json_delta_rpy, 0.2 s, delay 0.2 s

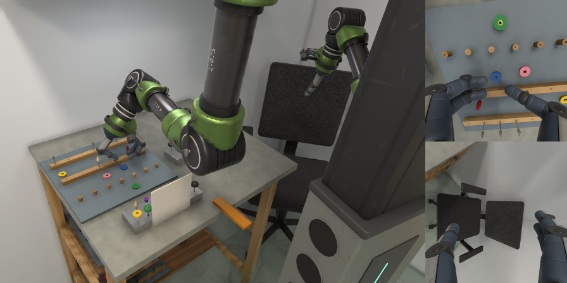R 430 -311 260, 73 -20 -65, 61 -23 76, 126, tips 0 -75 146, 12 74 147, -12 74 147. L 442 332 47, 0 0 -100, -8 100 0, 26, tips 0 22 129, 12 -21 131, -12 -21 131. Base. Camera -324 471 629, 72 -42 -55, -45 -89 9

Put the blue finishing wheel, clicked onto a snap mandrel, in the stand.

{"left": {"position": {"x": -0.1, "y": -0.1, "z": -14.8}}}
